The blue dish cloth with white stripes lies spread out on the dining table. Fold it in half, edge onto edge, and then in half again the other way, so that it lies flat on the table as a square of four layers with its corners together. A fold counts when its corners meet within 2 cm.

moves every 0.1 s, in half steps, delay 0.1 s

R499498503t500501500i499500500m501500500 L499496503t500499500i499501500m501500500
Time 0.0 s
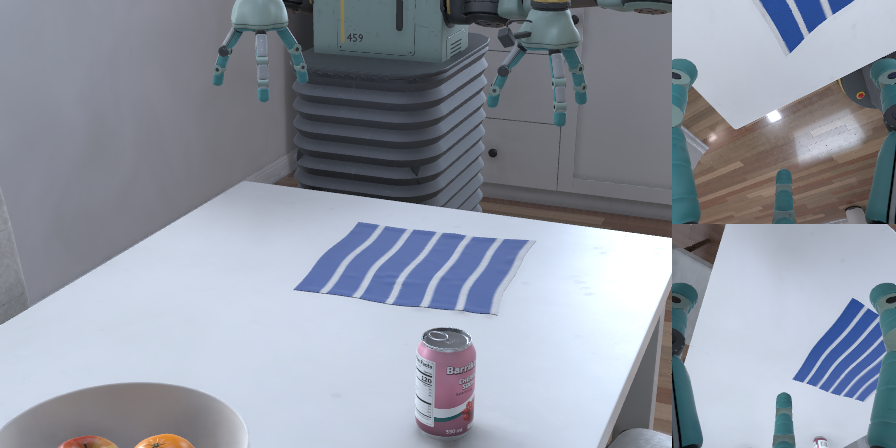C520 R469604705500600500591500459142t500418647i571541647m429541647e428551762 L581606673500600500409500541142t500582647i571459647m429459647e632566718

R499498503500498500500t500509500i492496500m508496500 L497498503500496500500t500491500i492505500m508505500
R500500504500496500500t500512500i490494500m510494500 L492502501500492500500t500488500i490506500m510506500
R498504505499492498500t500511500i491494500m509494500 L485508500500484500500t500489500i490505500m510506500
R496510506498486496500t500508499i491495499m509495499 L476514500500472500500t500492500i491505500m509505500
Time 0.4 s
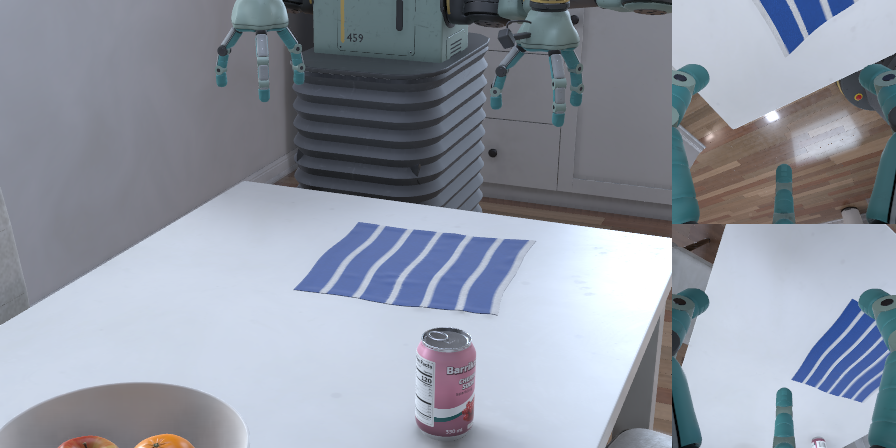C520 R470604705500600500592500460127t500428647i562536647m438536647e429551762 L581607673500600500408500538128t500572647i562464647m438464647e632566718

R494514507498480496500t500506500i491495500m509495500 L469518498500464500500t500494500i490505500m510506500
R494516507498478496500t500505500i491495500m509495500 L464522498500460500500t500495500i490506500m510506500
R496516506498478496500t500506500i490494500m510494500 L463522496500460500500t500495500i491506500m510505500
R496514506498478496500t500507500i496498500m504498500 L463522496500458500500t500493500i496502500m504502500
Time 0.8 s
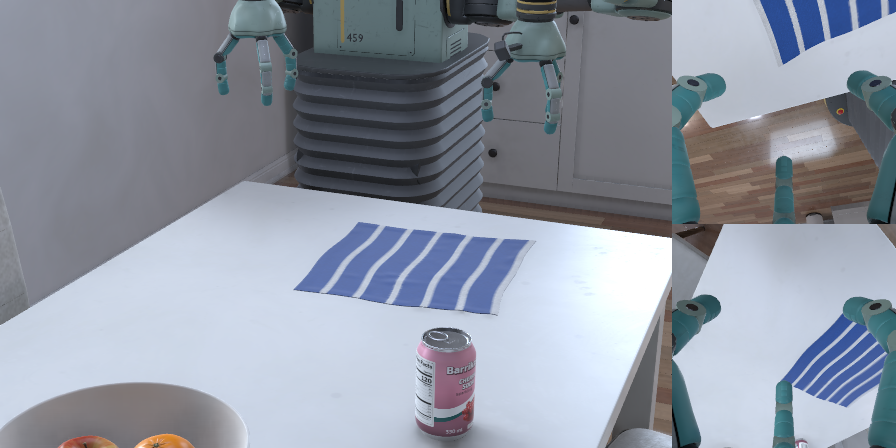C520 R469607705503600499596497473103t500437647i550529647m450529647e426554763 L574612672500600501401500514102t500563647i550471647m451471647e628569715

R496514506497478497500t500508500i496498500m504498500 L463522496497458499500t500492500i496502500m504502500
R494514507497480497500t500508500i497498500m503498500 L464524498497458499500t500492500
R496516506498480496500t500502500i491494499m509494499 L464524498500458500500t500501500i494504500m506504500
R496516506499478498500i499499500m501499500 L464522498500458500500t500492500i483510498m517510498
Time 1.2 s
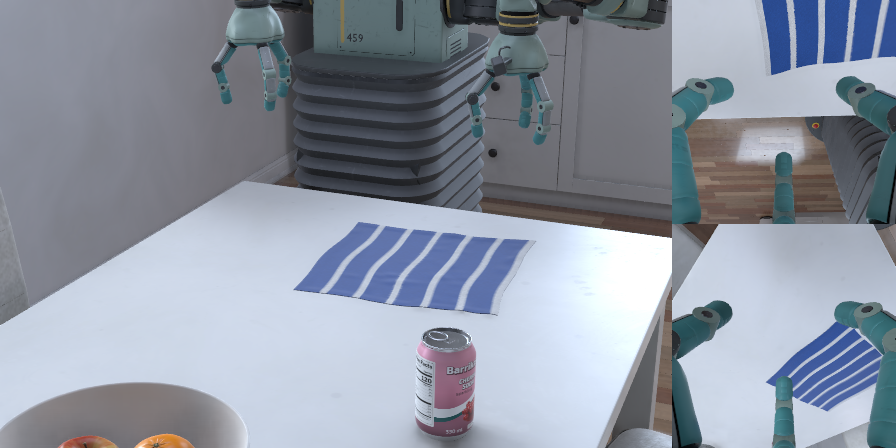C520 R468610706505600498599495486089t500446647i545526647m455526647e423556764 L568616671500600500401500487091t500555647i546474647m455474647e624573711

R496516506499478498500i499500500m501500500 L463522496500458500500t500498500i500500499m500500499
R494514507497478497500t500503500i503502500m497502500 L463522496500458500500t500493499i496502499m504502499
R494514507497478497500t500503500 L463522496498458501500t500501500i508495501m491495501
R494514507497478497500 L464522498498458501500t500501500
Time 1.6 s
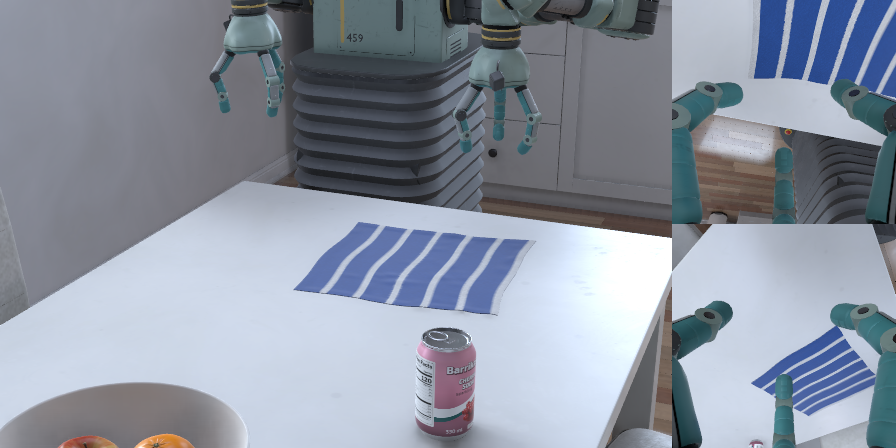C520 R467614707506600498600494501088t500447647i545526647m455526647e422558765 L561621670500600500408500461079t500550647i540477646m460477646e619576708

R496516506497478497500 L464524498500458500500
R496516506497478497500 L465524496500458500500m498499500
R496516506497478497500 L463522496500458500500
R496514506497478497500 L463522496500460500500
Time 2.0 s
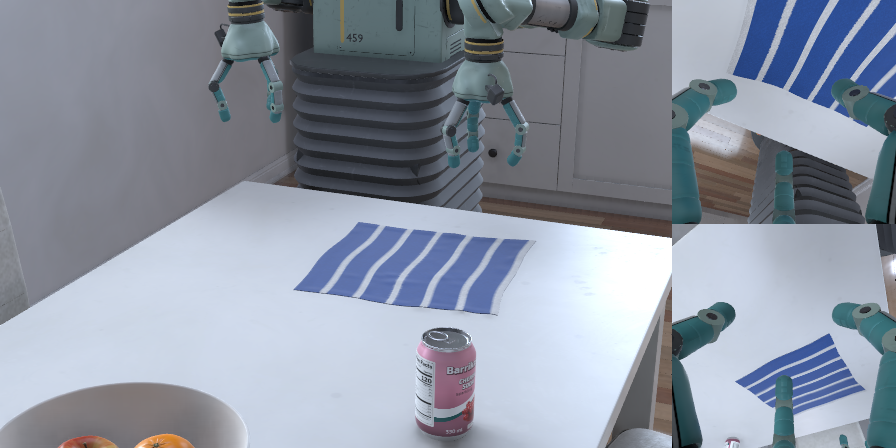C520 R467617707508600497599492515089t500447647i545526646m455526646e420561765 L555626669500600500422500438088t500552647i545474647m455474647e614580705

R494514507497480497500 L464522498500460500500
R494514507497480497500 L464522498498458501500
R495516504497478497500 L464522498498458501500
R496516506497478497500 L463524496500458500500
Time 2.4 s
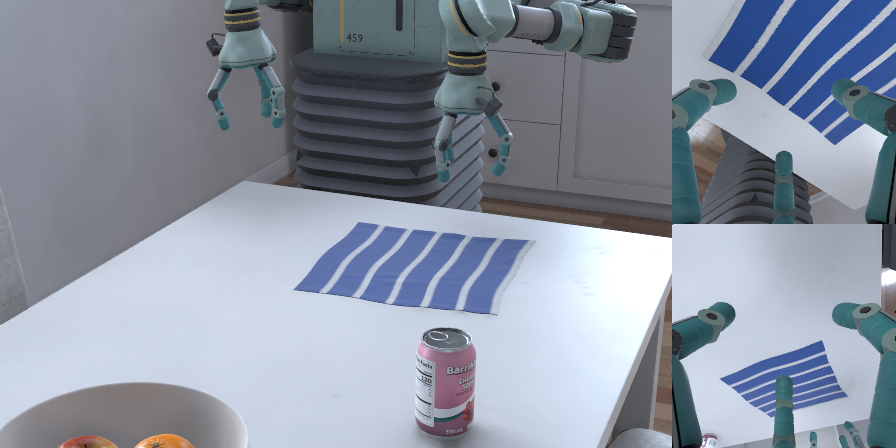C520 R466620708510599496596491526089t500447647i545526646m455526646e418562766 L549630668500600500438500421088t500552647i545474647m455474647e610583704

R496516506497478497500 L463524496500458500500
R496516506497478497500 L463524496499458498500e460534489
R496514506497478497500 L465522496499458498500
R494514507497480497500 L464522498500458500500
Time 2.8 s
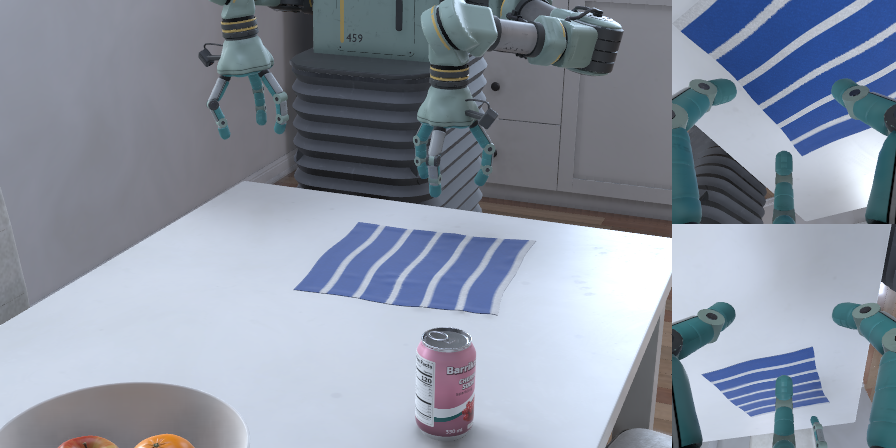C520 R466624708513599496590490542089t500447647i545526646m455526646e416565767 L542635667500600500464500407088t500552647i545474647m455474647e602589701

R494514507495480498500 L466522497500458500500
R496516506495478498500 L464522498498460501500e464516492
R496516506495478498500 L463522496498460501500e464510492
R495514504497478497500 L463522496500458500500e463516495
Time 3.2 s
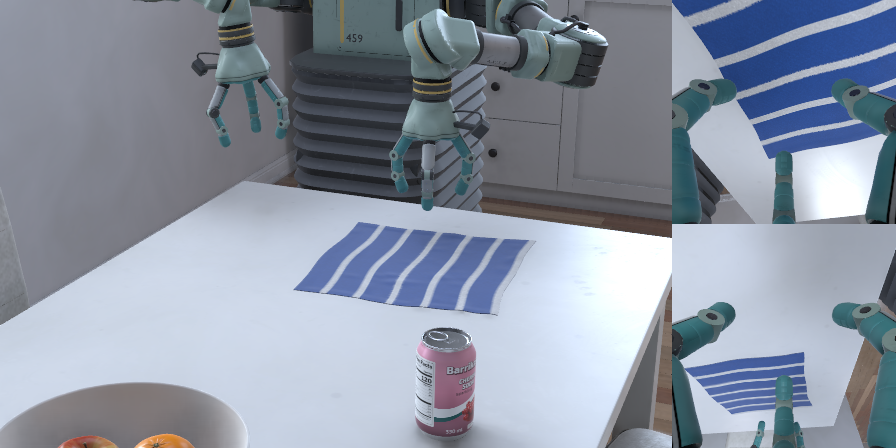C520 R465627709515599495584490554089t500447647i545526646m455526646e414568768 L535640666500600500490500400088t500552647i545474647m455474647e596593700

R496514506497480499500 L466522497500460500500e463516495
R496512506497482499500 L471520498500464500500e464510494
R498510505497486499500 L476514500498472501500e474506496
R500506504497490499500 L484508498498480501500
